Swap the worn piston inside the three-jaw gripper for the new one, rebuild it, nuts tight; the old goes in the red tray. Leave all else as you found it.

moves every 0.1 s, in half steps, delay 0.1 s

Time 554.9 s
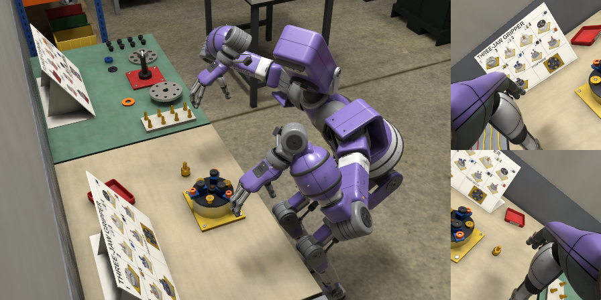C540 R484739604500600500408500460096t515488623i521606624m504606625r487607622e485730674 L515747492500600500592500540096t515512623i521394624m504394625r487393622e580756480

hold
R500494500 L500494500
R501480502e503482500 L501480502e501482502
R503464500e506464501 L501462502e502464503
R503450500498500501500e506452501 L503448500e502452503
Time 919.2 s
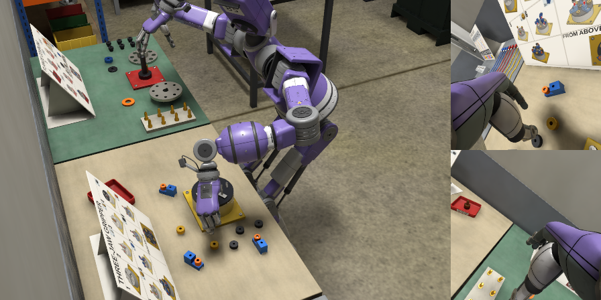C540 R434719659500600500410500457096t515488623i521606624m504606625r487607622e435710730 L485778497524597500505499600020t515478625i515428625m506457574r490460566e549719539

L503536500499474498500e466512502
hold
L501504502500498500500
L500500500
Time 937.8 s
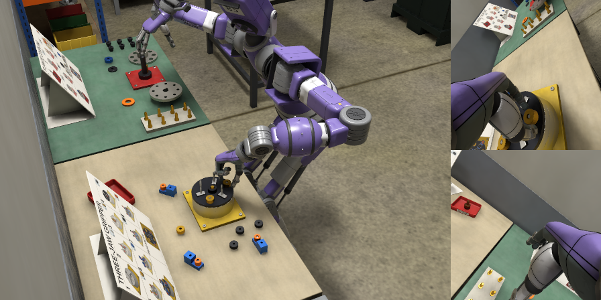C540 R434719659500600500410500457096t515488623i521606624m504606625r487607622e435710730 L496778546487597479583499444019t516477624i516429626m507457571r490460563e593729553

L495498504498410501500
L494500502498410501500r500500501
L493498501500408503500
L493498498500402503500
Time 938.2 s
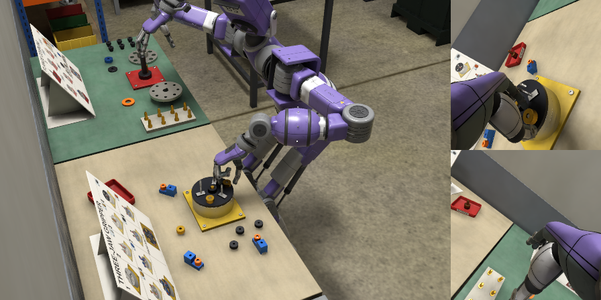C540 R434719659500600500410500457096t515488623i521606624m504606625r487607622e435711730 L496778546503597476600499505019t515477624i516429626m507457573r490459565e593728553

L493498498498394501500m500499501
L493500498499386498500
L495500497499384498500e361486452
L496500495499384498500
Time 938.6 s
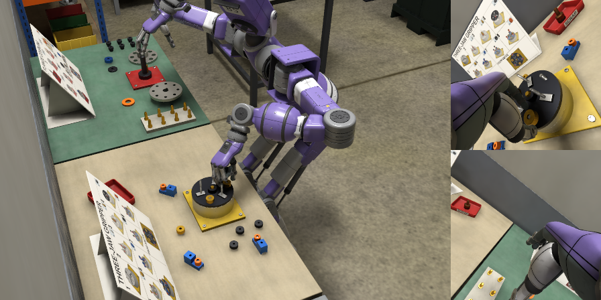C540 R434719659500600500410500457096t515488623i521606624m504606625r487607622e435711730 L495778546517597484570500571019t515477624i516429626m507456574r490459566e575726544

L499498496498386497500e377480479
L500502497500390497500e393464490
Re500502500 L501498494499394496500e410444502
L501500494500396497500e429446507
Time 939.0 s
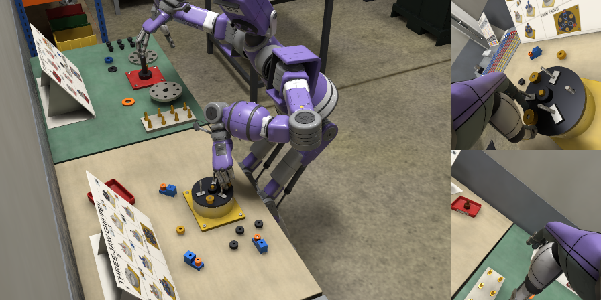C540 R434719659500600500410500457096t515488623i521606624m504606625r487607622e435711730 L495778546523597501497500600019t515477624i516429626m507456574r490459566e551722539

L503504495500390497500e445464508
L503508498500404497500
L503508498500442497500
L500502500
